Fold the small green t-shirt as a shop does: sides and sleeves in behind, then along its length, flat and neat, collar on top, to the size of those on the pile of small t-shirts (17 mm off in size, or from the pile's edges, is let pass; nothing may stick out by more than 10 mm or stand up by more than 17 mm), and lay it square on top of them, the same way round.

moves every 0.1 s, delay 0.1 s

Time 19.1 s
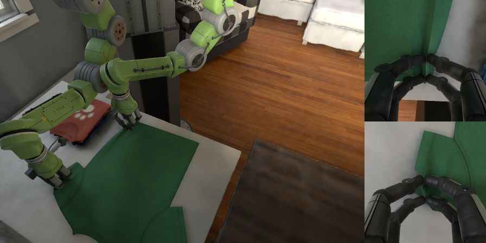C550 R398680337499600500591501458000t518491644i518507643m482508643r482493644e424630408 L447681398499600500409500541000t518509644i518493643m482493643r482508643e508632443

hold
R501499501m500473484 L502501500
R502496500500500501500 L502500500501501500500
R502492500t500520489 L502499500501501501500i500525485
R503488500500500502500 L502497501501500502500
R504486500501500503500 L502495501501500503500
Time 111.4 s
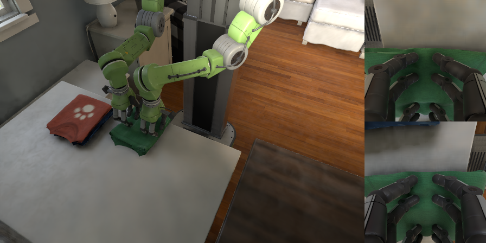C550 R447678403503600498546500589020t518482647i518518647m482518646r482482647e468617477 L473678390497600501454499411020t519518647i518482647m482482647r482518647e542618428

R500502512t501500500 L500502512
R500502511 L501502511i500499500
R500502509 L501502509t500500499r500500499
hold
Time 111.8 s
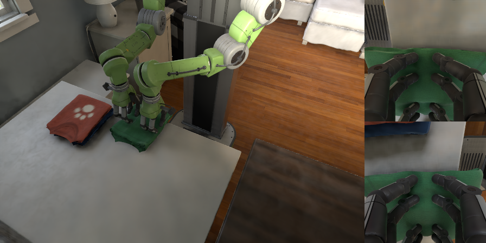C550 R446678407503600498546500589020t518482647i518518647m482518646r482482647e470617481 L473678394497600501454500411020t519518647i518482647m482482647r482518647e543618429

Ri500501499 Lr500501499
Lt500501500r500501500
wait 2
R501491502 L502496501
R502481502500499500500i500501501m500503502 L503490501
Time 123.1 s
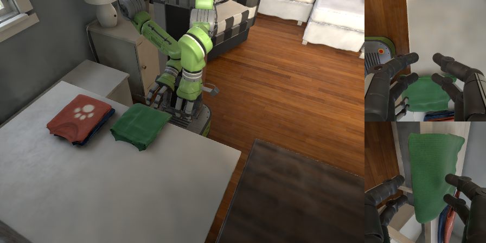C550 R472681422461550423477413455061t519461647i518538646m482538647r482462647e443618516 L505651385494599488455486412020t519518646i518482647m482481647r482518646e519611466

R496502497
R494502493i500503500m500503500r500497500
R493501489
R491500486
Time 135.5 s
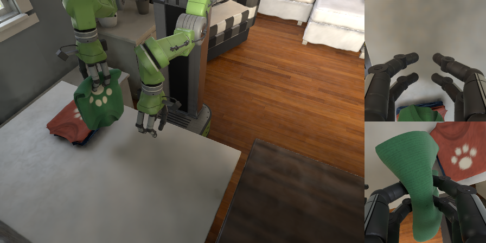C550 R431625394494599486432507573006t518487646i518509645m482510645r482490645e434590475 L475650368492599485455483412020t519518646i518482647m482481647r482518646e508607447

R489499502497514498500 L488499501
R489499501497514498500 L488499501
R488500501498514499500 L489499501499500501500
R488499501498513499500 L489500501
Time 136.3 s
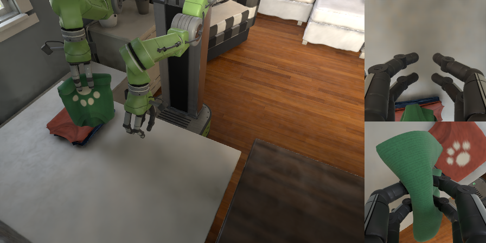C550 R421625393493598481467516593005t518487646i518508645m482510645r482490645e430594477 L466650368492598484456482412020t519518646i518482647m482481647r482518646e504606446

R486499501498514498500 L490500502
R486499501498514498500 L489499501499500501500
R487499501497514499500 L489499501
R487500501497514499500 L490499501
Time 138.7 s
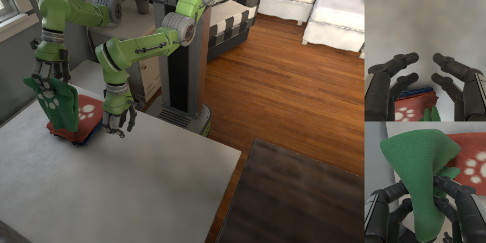C550 R393629393479585451534553578005t518487646i518508644m482510645r482490645e424609491 L450651368491598481456479413020t519518646i518482647m482481647r482518646e497605444

hold
hold
hold
hold
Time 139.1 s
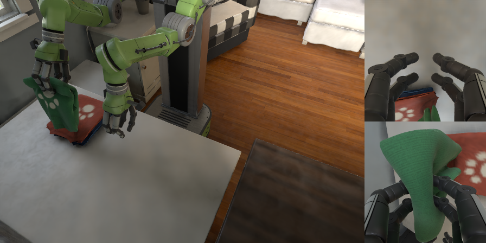C550 R393629393479585451534553578005t518487646i518508644m482510645r482490645e424609491 L450651368491598481456479413020t519518646i518482647m482481647r482518646e497605444

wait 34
R499499498
R498499495
R497499493
R497500493
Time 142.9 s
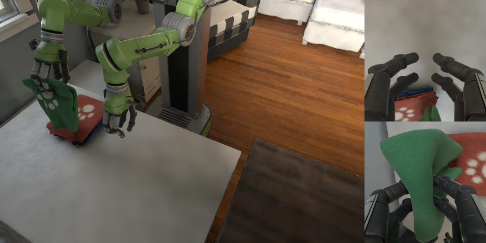C550 R393629392479585451534553578005t518487646i518508644m482510645r482490645e424609490 L450651368491598481456479413020t519518646i518482647m482481647r482518646e497605444

R496500492
R496500492
R497500491
R497500491
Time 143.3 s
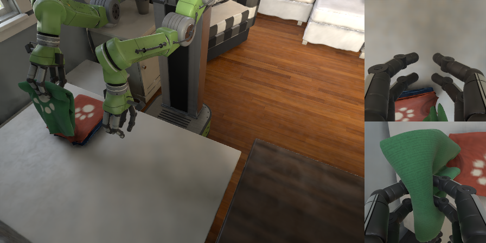C550 R391630388479585452534553578005t518487646i518508644m482510645r482490645e423608486 L450651368491598481456479413020t519518646i518482647m482481647r482518646e497605444

R496500491
R495501491
R495501490
R496501490
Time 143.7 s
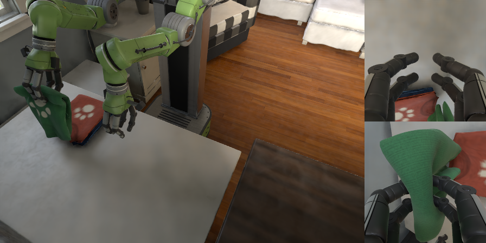C550 R389630383479585452534553578005t518487646i518508644m482510645r482490645e422606483 L450651368491598481456479413020t519518646i518482647m482481647r482518646e497605444

R496502490
R495503489499501500500
R494505488
R494507487
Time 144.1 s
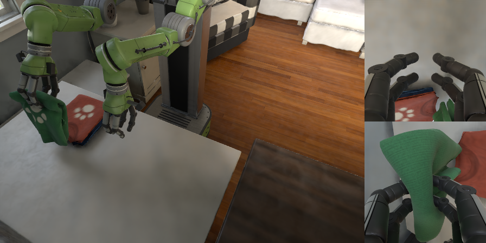C550 R387632378479585452535553577005t518487646i518508644m482510645r482490645e420604479 L450651368491598481456479413020t519518646i518482647m482481647r482518646e497605444

R495509489
R496510492
R498510497
R500509502498500501500
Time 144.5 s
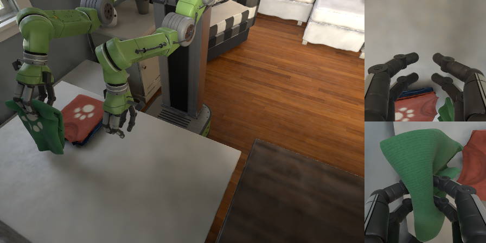C550 R385636373479585452535553577005t518487646i518508644m482510645r482490645e419602476 L450651368491598481456479413020t519518646i518482647m482481647r482518646e497605444

R504510508497500501500
R506511512497500501500
R507511514497500501500
R507510515496500502500
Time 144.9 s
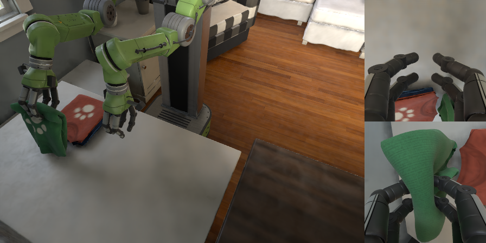C550 R386640375478583449534555576005t518487646i518508644m482510645r482490645e421606480 L450651368491598481456479413020t519518646i518482647m482481647r482518646e497605444

R507509516496500502500
R507507516496500501500
R507506516496500501500
R507506516496501502500
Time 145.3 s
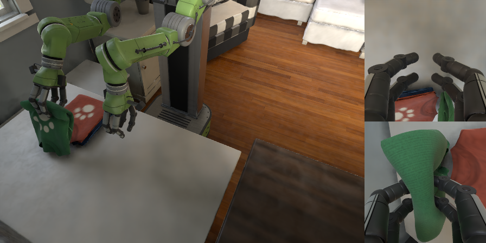C550 R389644381476580445533560573005t518487646i518508644m482510645r482490645e423612489 L450651368491598481456479413020t519518646i518482647m482481647r482518646e497605444

R507506516497501502500
R508506515497500502500
R507507515496500501500
R507508515496500501500
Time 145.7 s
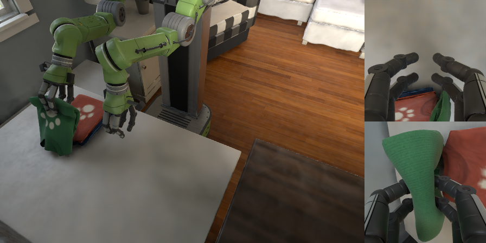C550 R391647387474577441532564570005t518487646i518508644m482510645r482490645e426616497 L450651368491598481456479413020t519518646i518482647m482481647r482518646e497605444

R506508514496500502500
R506508513496500502500
R506509513496500502500
R506510513496500502500
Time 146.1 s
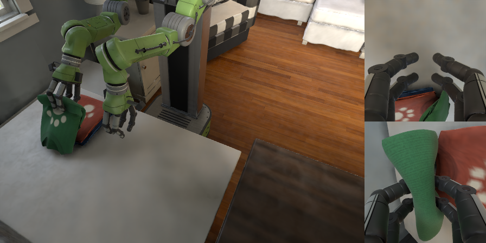C550 R394650393472573437530569566005t518487646i518508644m482510645r482490645e429619506 L450651368491598481456479413020t519518646i518482647m482481647r482518646e497605444

R506509513496500502500
R506509513496500501500
R506509512496500501500
R505509511496500502500
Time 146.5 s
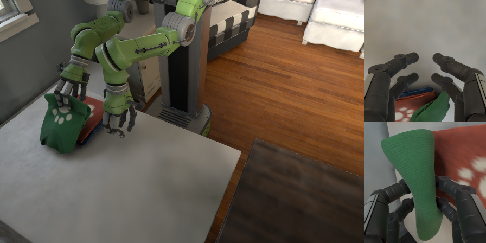C550 R396654398470569434528573563005t518487646i518508644m482510645r482490645e431621515 L450651368491598481456479413020t519518646i518482647m482481647r482518646e497605444

R505508511496500502500
R505508511496500502500
R505507510496500501500
R505507510496500501500
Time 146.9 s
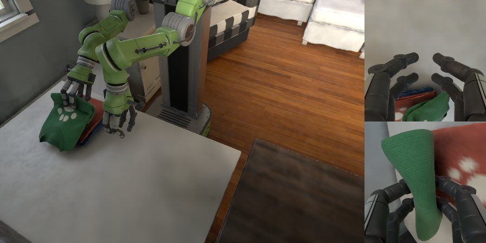C550 R398658402469564430526577559005t518487646i518508644m482510645r482490645e433622522 L450651368491598481456479413020t519518646i518482647m482481647r482518646e497605444

R505507510496500501500
R505506509497500502500
R504506509497500502500
R503506509497500501500
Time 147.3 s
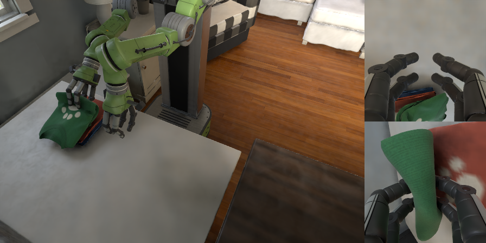C550 R400661406468560427525580555005t518487646i518508644m482510645r482490645e434623528 L450651368491598481456479413020t519518646i518482647m482481647r482518646e497605444

R503505508497500501500
R504505507
R504505507498500501500
R503503506
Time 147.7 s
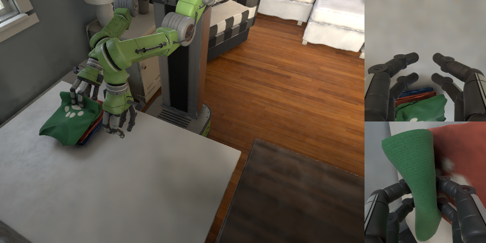C550 R401664409467557425524582552005t518487646i518508644m482510645r482490645e434623532 L450651368491598481456479413020t519518646i518482647m482481647r482518646e497605444

hold
R501500502499500500500
hold
hold
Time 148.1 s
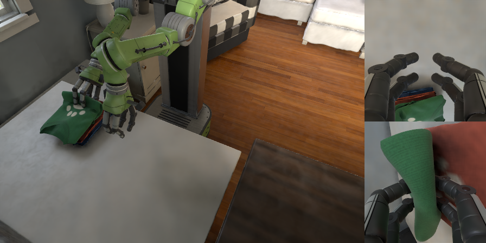C550 R402665410466556424523583551005t518487646i518508644m482510645r482490645e435623534 L450651368491598481456479413020t519518646i518482647m482481647r482518646e497605444

hold
R500500502 L496499501500503499500
R501501504 L492499502500505499500
R502501505 L490499503500507499500
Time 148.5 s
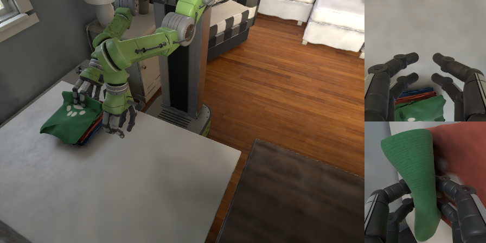C550 R402665410466556424523583551005t518487646i518508644m482510645r482490645e435623534 L449651368491598481454479414020t519518646i518482647m482481647r482518646e497605443

R502501505 L489499503500508499500
R502502506499500501500 L488499503499509499500
R502502506 L488499503499509498500
R502502506 L487499504499510498500
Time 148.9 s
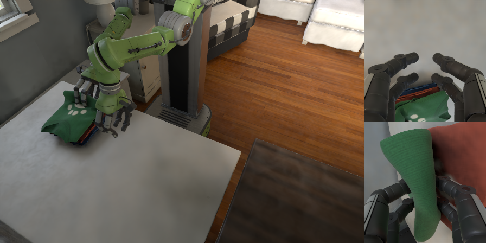C550 R402666412466556424523583551005t518487646i518508644m482510645r482490645e435623536 L444651369491598482444480419020t519518646i518482647m482481647r482518646e494603442

R502501505499500500500 L485499504500510498500t500502500i500498500m500499500r500502500
R502502505 L484500505500511498500
R501501504 L484499504499512498500t500501500
L484500505499512498500m500499500
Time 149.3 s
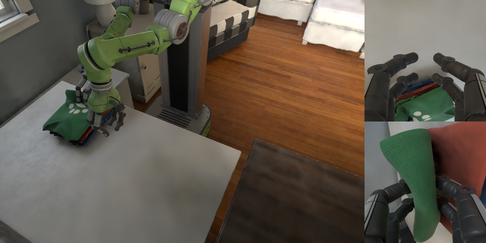C550 R403667414466555424523584550005t518487646i518508644m482510645r482490645e435622538 L438651370491598483432482429023t519520647i518481647m482481647r482520646e491601441

L483500506499512498500
R501500501 L482500506499513498500
L482499506499514498500
L482499507499514498500
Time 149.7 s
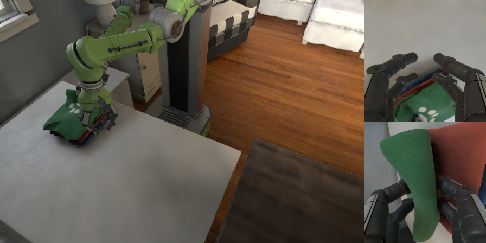C550 R403667415466555424523584550005t518487646i518508644m482509645r482489645e435622539 L430652372492598483420483443024t519520646i518480647m482480647r482520646e486599441

L482500507499514498500t500502500i500498500m500498500r500502500
L481500508500514498500
L481499507500514498500t500502500i500498500m500498500
L482500508499514497500
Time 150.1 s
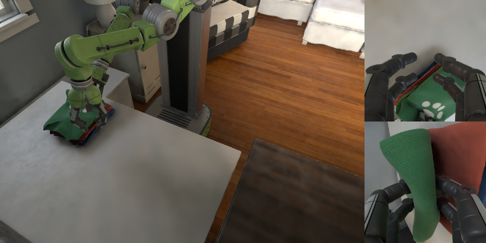C550 R403667415466555424523584550005t518487646i518508644m482509645r482489645e435622539 L422652375492598484409486461026t519521647i518479647m482479647r482522647e482596440

L482501508499515497500
L482500508499515498500
L483500508499514498500t500503500i500497500m500497500r500502500
L484501509498514498500
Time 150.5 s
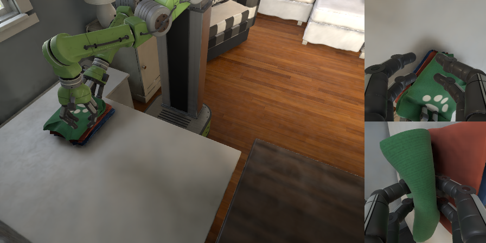C550 R403667415466555424523584550005t518487646i518508644m482509645r482489645e435622539 L414652378493599485402490481028t519522647i518478647m482478647r482522647e476593439

L483502509499513498500t500502500i500498500m500498500r500502500
L484503509499513499500
L485502510499513499500
L486503510499513498500
